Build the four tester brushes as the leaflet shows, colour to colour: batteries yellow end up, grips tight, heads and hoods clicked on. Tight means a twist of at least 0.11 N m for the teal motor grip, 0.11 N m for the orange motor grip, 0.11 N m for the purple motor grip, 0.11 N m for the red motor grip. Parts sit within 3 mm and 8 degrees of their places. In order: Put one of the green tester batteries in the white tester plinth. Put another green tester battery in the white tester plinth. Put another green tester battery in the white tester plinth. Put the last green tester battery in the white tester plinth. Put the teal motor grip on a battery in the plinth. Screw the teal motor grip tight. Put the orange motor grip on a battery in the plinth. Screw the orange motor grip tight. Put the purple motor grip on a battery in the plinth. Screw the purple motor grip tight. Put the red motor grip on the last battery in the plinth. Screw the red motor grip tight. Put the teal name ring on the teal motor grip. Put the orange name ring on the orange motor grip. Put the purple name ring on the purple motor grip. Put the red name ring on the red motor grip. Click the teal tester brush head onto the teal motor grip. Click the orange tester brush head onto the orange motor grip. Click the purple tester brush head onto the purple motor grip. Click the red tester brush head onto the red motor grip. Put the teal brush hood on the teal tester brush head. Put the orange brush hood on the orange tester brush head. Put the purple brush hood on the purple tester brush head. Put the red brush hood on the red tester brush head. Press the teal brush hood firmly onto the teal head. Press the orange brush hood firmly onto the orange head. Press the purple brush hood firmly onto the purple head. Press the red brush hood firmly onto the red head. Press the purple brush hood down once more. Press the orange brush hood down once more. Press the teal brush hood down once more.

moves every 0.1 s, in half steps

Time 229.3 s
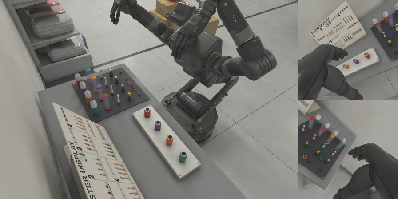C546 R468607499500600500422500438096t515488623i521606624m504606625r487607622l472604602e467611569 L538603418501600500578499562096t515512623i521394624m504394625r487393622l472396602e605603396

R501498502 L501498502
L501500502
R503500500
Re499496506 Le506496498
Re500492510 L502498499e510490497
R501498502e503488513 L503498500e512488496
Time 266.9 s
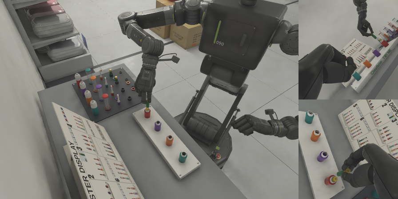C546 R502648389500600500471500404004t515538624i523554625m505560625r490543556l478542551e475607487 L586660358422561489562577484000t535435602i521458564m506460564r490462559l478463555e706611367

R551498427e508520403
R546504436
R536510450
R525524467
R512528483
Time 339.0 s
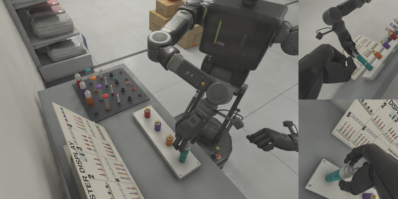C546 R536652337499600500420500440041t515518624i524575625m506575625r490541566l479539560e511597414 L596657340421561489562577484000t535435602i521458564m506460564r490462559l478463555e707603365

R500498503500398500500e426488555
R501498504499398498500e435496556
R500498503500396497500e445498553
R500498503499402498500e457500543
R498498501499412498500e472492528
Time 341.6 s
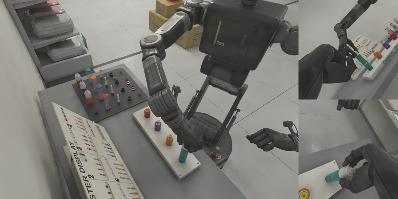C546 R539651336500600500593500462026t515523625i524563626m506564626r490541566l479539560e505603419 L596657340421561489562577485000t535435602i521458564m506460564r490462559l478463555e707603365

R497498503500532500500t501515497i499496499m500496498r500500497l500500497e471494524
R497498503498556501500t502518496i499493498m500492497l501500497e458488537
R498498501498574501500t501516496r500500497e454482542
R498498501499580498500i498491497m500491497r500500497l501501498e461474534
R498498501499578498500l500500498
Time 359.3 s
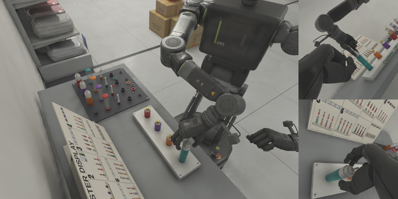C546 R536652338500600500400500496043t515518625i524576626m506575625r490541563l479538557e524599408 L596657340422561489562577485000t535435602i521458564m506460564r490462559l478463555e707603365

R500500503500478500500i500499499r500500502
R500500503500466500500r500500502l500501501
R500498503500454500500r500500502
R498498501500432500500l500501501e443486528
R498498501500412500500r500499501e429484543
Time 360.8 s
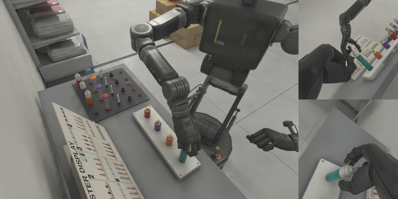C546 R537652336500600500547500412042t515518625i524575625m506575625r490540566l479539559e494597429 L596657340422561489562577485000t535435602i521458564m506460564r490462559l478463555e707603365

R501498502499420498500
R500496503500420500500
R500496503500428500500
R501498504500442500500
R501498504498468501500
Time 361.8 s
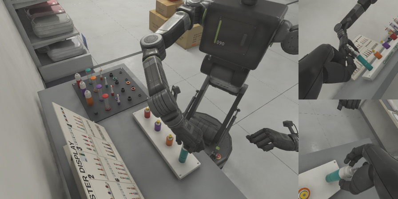C546 R538652336500600500593500463037t515521624i524573625m506573625r490540566l479539559e506603419 L596657340422561489562577485000t535435602i521458564m506460564r490462559l478463555e707603365

Rt500503500i500496500m500496500
Rt500503500i500496500m500496500
Rt500503500m500496500
Rt500499500i500496500m500496500
R500498503m500496500
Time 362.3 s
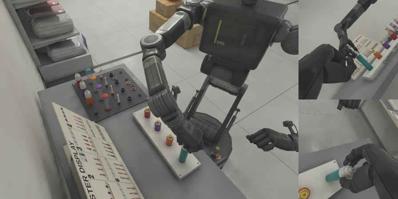C546 R538652336500600500593500463028t515524624i524567625m506567625r490540566l479539559e506602419 L596657340422561489562577485000t535435602i521458564m506460564r490462559l478463555e707603365

Ri500496500m500495500
Ri500496500m500501500
R498498504500504500500m500501500
R497500503500518500500t500503500i499500500m500498499
R497500503500534500500t500508499i499498499m500495499r500500499l500500499e468496524
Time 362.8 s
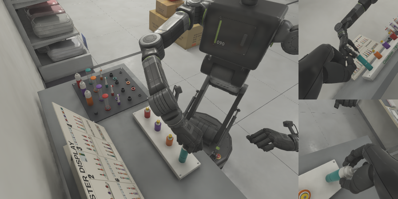C546 R538652336500600500590500455026t515524624i524564625m506565625r490540566l479539559e504603420 L596657340422561489562577485000t535435602i521458564m506460564r490462559l478463555e707603365

R497498503500556500500t501512498i499496499m500493498r500500497l500500497e457488535
R498498501500574500500i499495499e453480541
R498496501497580500500t501511497i499494498m500492497r500500497l501500497
R500498503497578500500t501513497i499492498m500491497r500500497
R500498503499576498500l501501498e484472513
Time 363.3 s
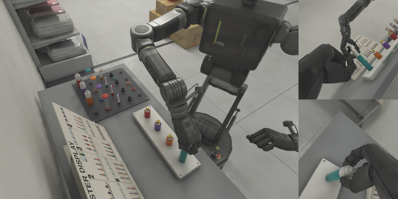C546 R537652336500600500544500410023t515526624i524563625m506564625r490540561l479539555e494597429 L596657340421561489562577484000t535435602i521458564m506460564r490462559l478463555e707603365

R498498501500576500500r500500497l500500498e497490503
R498498501500578500500i498493498l500500498
R500498503500580500500r500501497l500500498
R497498503500584500500
R497498503500586500500
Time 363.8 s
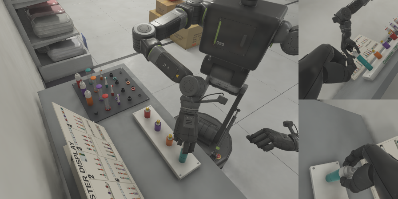C546 R536652336500600500474500403023t515526624i524563625m507564625r490541558l479540552e496595426 L596657340422561489562577485000t535435602i521458564m506460564r490462559l478463555e707603365

R500498503500584500500r500501499l500501499e544500459
R500498503500584500500e553498454
R500498503500584500500e557502453
R500498503500584500500r499501499l500501499e565508453
R500498503500584500500e570510453
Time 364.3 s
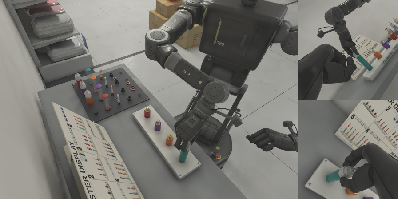C546 R536652337500600500415500448023t515526624i524563625m507564625r490542557l478541551e509596416 L596657340422561489562577485000t535435602i521458564m506460564r490462559l478463555e707603365

R500498503500584500500e576508457
R500498503501572502500e568500463
R501496504501556502500e557496472
R501496504500534500500
hold
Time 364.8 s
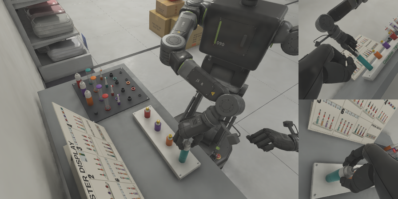C546 R536652338500600500400500496023t515526624i524563625m507564626r490542556l478542551e523597408 L596657340422561489562577485000t535435602i521458564m506460564r490462559l478463555e707603365

R500496503500502500500
hold
Ri499494498r500501499
Rt501506498i500497499m500496498r500501500
Rt500499500i500501500m500501500r500499500
Rr500499500
Rt500499500i500502500m500501500
Rt500498500i500502500m500502500
R500498503t500497500i500503500m500503500
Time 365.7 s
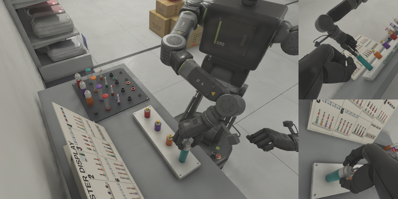C546 R536652338500600500400500496028t515524624i524566625m507566626r490542556l478542551e524597408 L596657340422561489562577485000t535435602i521458564m506460564r490462559l478463555e707603365

Rt500493500i500509500m500510499r500499504l500500503
Rt500495500m500508500r500499503l500499503
R500498503t500498500m500505500r500499506l501498506
Rl500499503
R500498503500494500500r500499503l500500503
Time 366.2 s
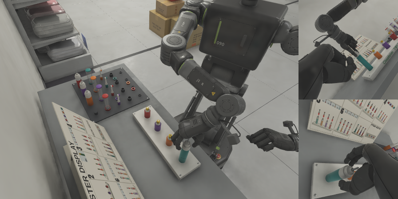C546 R536652338500600500400500496042t515518624i524575625m507575626r490540562l478540556e524597408 L596657340422561489562577485000t535435602i521458564m506460564r490462559l478463555e707603365

R500500503500482500500r500500502l500500502
R498500501500468500500r500500502
R498498501500456500500r500500502l500500502
R498498501499438498500r500500502
R500498503499416498500l501499501e429484540
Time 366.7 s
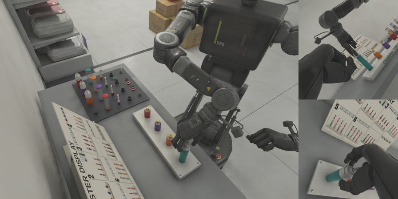C546 R536652337500600500407500463041t515519624i524575625m507575626r490540565l478540559e515596412 L596657340421561489562577485000t535435602i521458564m506460564r490462559l478463555e707603365

R498498504500402500500e424482549
R500498503500398500500e428488554
R501498502499396498500e435496553
R503498503499396498500e444498551
R501496504499404498500e459498541
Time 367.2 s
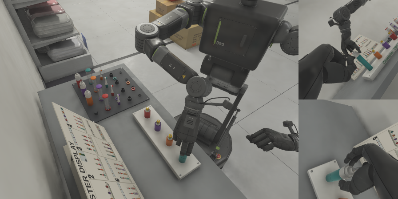C546 R536653336499600500473500404041t515519624i524575625m507575626r490540566l479539559e497594425 L596657340422561489562577485000t535435602i521458564m506460564r490462559l478463555e707603365

R500496503499412498500e474492529
R498498501499418498500e485498517
R498498501499424498500
R498500501500426497500
R498498501500426497500
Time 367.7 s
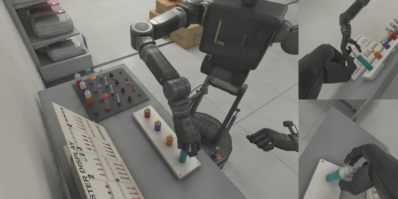C546 R537653336500600500544500410041t515519624i524575625m507575626r490540566l479539559e494595429 L596657340421561489562577485000t535435602i521458564m506460564r490462559l478463555e707603365

R498498501500422500500
R500498503498418501500
R501498504499426498500
R501498504499438498500
R500498503500460500500
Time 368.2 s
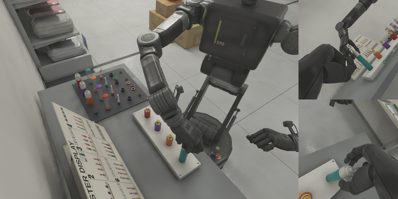C546 R538653336501600500590499456041t515519624i524575625m507575626r490540566l479539559e503602421 L596657340422561489562577485000t535435602i521458564m506460564r490462559l478463555e707603365

R500498503498482501500
hold
Rt500501500i500499500m500498500
Rt500505500i500495500m500494500
hold
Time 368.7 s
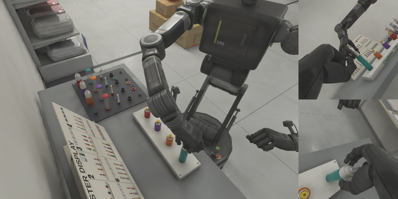C546 R538653336500600500593499463038t515520624i524573625m507573626r490540566l479539559e505602419 L596657340422561489562577484000t535435602i521458564m506460564r490462559l478463555e707603365

Rt500504500i500495500m500494500
Rt500504500i500495500m500494500
Rt500504500i500495500m500494500
Rt500504500i500495500m500494500
Rt500499500i500495500m500499499
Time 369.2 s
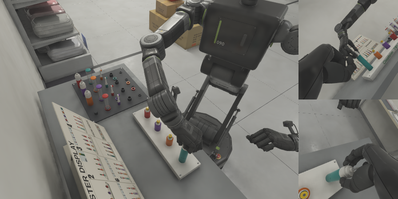C546 R538653336500600499593500463025t515525625i524565626m507565626r490540566l479539559e505602419 L596657340422561489562577485000t535435602i521458564m506460564r490462559l478463555e707603365

Ri500497500
R500498503500512500500t500507498i499498499m499495498
R500498503500528500500t501513497i499495498m499492498r500500497l500500498
R497498503500550500500t501513497i499495498
R497498503500570500500r500500497l501500497
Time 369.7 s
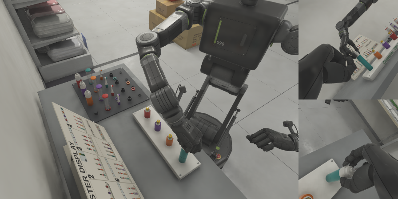C546 R538653336500600500580500440023t515526624i524564625m506564626r490540563l479539558e501602423 L596657340422561489562577485000t535435602i521458564m506460564r490462559l478463555e707603365

R497496503500580500500t501513497i499494498m500493497r500500497e456472538
R498496501500578500500t501514497m500492497r500500497l501501497
R498496501500576500500t501516496i499492498m500490496r500500497
R498496504499576498500r500500497l500500498e491486508
R498496504499578498500r500501497l500500498e500498500
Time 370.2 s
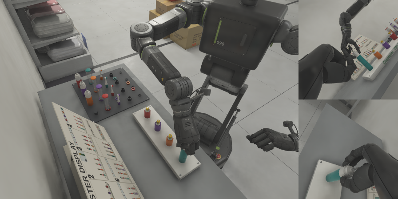C546 R537653336500600500523500403022t515527624i525563625m506564626r490540559l479539554e493596429 L596657340421561489562577485000t535435602i521458564m506460564r490462559l478463555e707603365

R500496503500582500500
R500496503501584502500
R500496503500584500500r500501499l500501499
R500496503500584500500
R500496503500584500500e550498454
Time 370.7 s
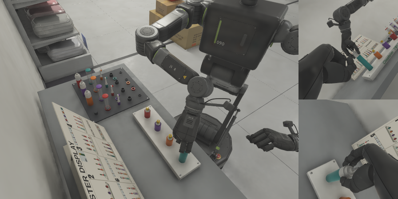C546 R536653336501600499451500413022t515526624i525563625m506564626r490541557l479541552e499597424 L596657340422561489562577485000t535435602i521458564m506460564r490462559l478463555e707603365

R500496503501586502500i498493498r499501499l500501499e558498450
R500496503501584502500e565502450
R500496503501584502500t501514497m500491497r500501499e569508452
R500496503500584500500t501515496m500490496r500501499e574508455
R500498503500578500500t501516496e572504459
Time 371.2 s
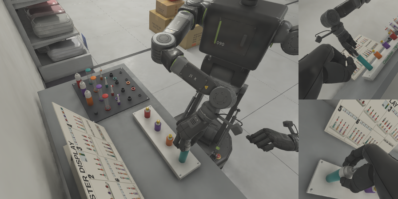C546 R536653337500600499404500471023t515526624i524563625m507564626r490542556l478542551e515598412 L596657340422561489562577485000t535435602i521458564m506460564r490462559l478463555e707603365

R500496503500562500500e562496468
R501496504503542500500t502516496r500501500
R500496503502520499500
R500496503500506500500
hold
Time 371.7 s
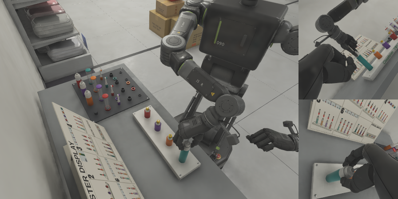C546 R536653338500600500400500496023t514526624i524563625m507564626r490543556l478542551e524598408 L596657340422561489562577485000t535435602i521458564m506460564r490462559l478463555e707603365

hold
hold
hold
hold
hold
Rt504516496m499490496
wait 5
Rt503512498i499496499m499493497
Rt501503499i500499499m500498499
Rt500499500i500501500m500501500
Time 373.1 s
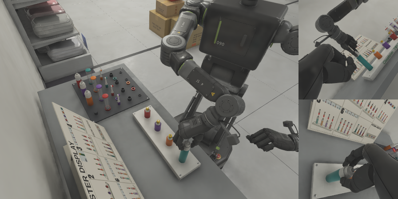C546 R536653338500600500400500496024t514525624i524564625m506565626r490543556l478542551e524598408 L596657340422561489562577485000t535435602i521458564m506460564r490462559l478463555e707603365

Rt500499500i500501500m500501500
Rt500498500i500502500m500502500
Rt500498500i500502500m500502500
Rt501495500i500507500m500507500r500499502l500499501
Rt501494500i500509500m500509500r500497503l500499503
Rt501496500r500497504l500499503
Rt500499500m500503499r500499506l501499505
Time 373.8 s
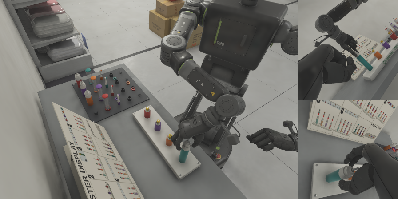C546 R536652338500600500400500496041t515518625i524574625m506575626r490540559l478540553e524598408 L596657340422561489562577485000t535435602i521458564m506460564r490462559l478463555e707603365

Rr500500505
Rr500499503l500500503
R500498503500496500500r500500502l500500502
R500498503500478500500r500500502l500500502
R500498503500454500500
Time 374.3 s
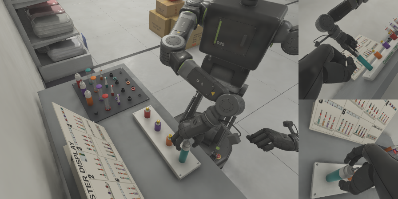C546 R536652338500600500401500489042t515518625i524575625m506575625r490540565l479540558e522597408 L596657340421561489562577485000t535435602i521458564m506460564r490462559l478463555e707603365

R498498501500426500500l500499501
R500498503499408498500e422484543
R498496504499398498500e420482550
R500496503500396500500e426488555
R500498503500396500500e435494553
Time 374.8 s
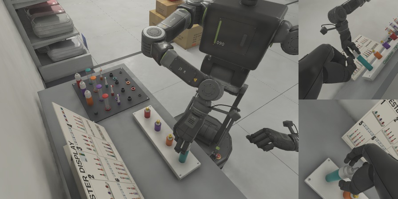C546 R536652337499600500439500421042t515518625i524575625m506575625r490540566l478539560e504594419 L596657340421561489562577484000t535435602i521458564m506460564r490462559l478463555e707603365

R500498503499402498500e447496549
R500496503499420498500
R500494500499442498500
R500498500499468498500
hold
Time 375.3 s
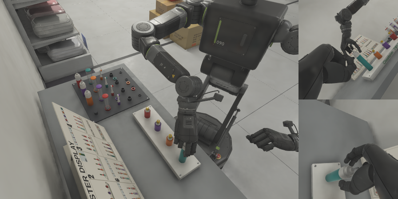C546 R537652336499600500497500400042t515518625i524575625m506575625r490540566l478539560e495594428 L596657340421561489562577485000t535435602i521458564m506460564r490462559l478463555e707603365

hold
Rt500504500i500497500m500497500
Rt500506500i500495500m500496500
Rm500496500
R500498503t500505500i500495500m500496500
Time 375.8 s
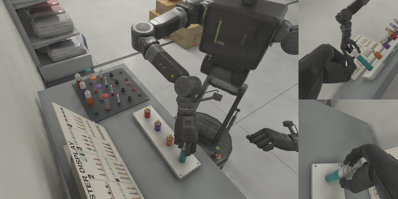C546 R536652336500600499497499400032t515524625i524570625m506571625r490540566l478539560e495594428 L596657340422561489562577485000t535435602i521458564m506460564r490462559l478463555e707603365

Rt500505500i500495500m500496500
Rt500499500i500495500m500496500
Ri500495500m500496500
Ri500495500m500496500
Ri499500500m500496500
Rm500495500
Rt500503500i499498500m500499500
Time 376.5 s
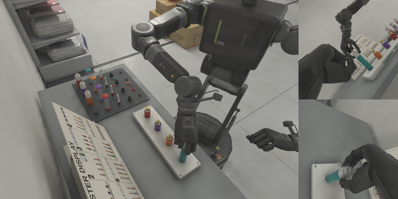C546 R537652336500600499497499400026t515524625i523564626m506564626r490540566l478539559e495594428 L596657340422561489562577485000t535435602i521458564m506460564r490462559l478463555e707603365

Rt501509499i500494499m500498499r500500499l501501499
Rt501514497i499492498m500496498r500500497l501500497
Rt501512497i499493498m500495498l501500497
Rr500500497l501500497
R500500503r500500497l501500497
Rr500500497
Rr500500497l500500498
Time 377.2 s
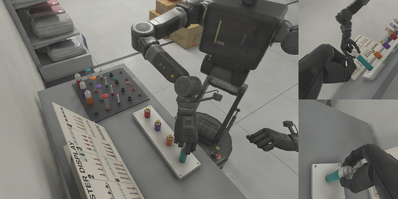C546 R537652336500600499497499400023t515525624i524563626m507564625r490540560l480539554e495594428 L596657340422561489562577485000t535435602i521458564m506460564r490462559l478463555e707603365

hold
Rr500501498l500501498
Rt501512497i499492498m499495498
R500500503500506500500t502514496i499491497m499494497r500501498
R501500504500514500500t502515496m500493497r499501499l500501499
R501500504500526500500t502513497i499492497m500495498r499501499
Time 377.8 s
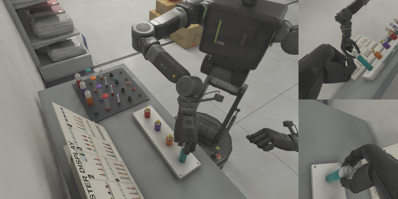C546 R537652336500600499490499400023t514526624i524563625m506564625r490541557l479541552e495595428 L596657340422561489562577485000t535435602i521458564m506460564r490462559l478463555e707603365

R500498503500536500500t502514497m500494498r499501499
R500498503500536500500t504515497i498491498m499493498r500501499l500501499
R498498504500528500500r500502499e513494484
R498498504500518500500
hold
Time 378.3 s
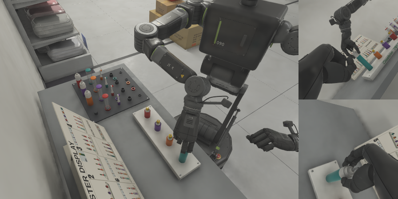C546 R536652336500600499467499406022t512526624i524563626m506565625r490543556l478542551e498594425 L596657340422561489562577485000t535435602i521458564m506460564r490462559l478463555e707603365

hold
R498500504500502500500t507514497i498491497m500492497
R498500504500510500500
R498500504500520500500
R498500504502530499500
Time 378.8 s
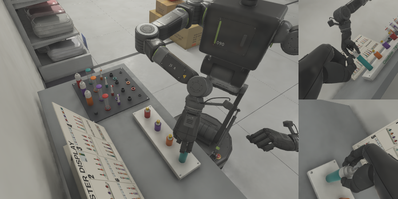C546 R536652336500600499458499409022t513526624i525563626m506565625r490543556l478542551e499594424 L596657340422561489562577485000t535435602i521458564m506460564r490462559l478463555e707603365

R498500504503538500500
R498500504501536502500t508514496i497490497
R498500504500526500500
R498500504500516500500
hold
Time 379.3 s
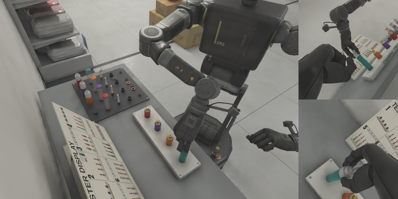C546 R536652336500600499439499421022t513526624i524562626m506565625r490543556l478542551e503595420 L596657340422561489562577485000t535435602i521458564m506460564r490462559l478463555e707603365

hold
hold
R499498506500508500500t509520495i498488496m500489496
R499498506500514500500t509521493i498487495
R498498504500524500500
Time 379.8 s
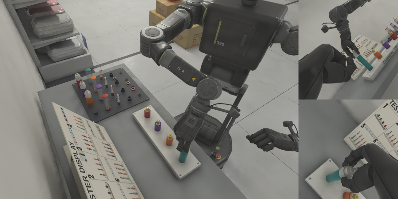C546 R536652337500600499435499424022t513527624i525562625m507565625r490543556l478542551e504595419 L596657340422561489562577485000t535435602i521458564m506460564r490462559l478463555e707603365

R498498504500530500500i497487495m499488495e523496481
R498498504500534500500
R498498504502534499500t512521494
R498498504502528499500
R498498507501520502500t515522494
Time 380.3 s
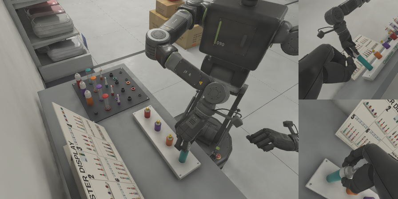C546 R536653337500600499418500443021t512527624i525561625m507565625r490543556l478542551e509596415 L596657340422561489562577485000t535435602i521458564m506460564r490462559l478463555e707603365

R498498507501512502500
hold
hold
R498498507500510500500
R498498507500518500500t513521493
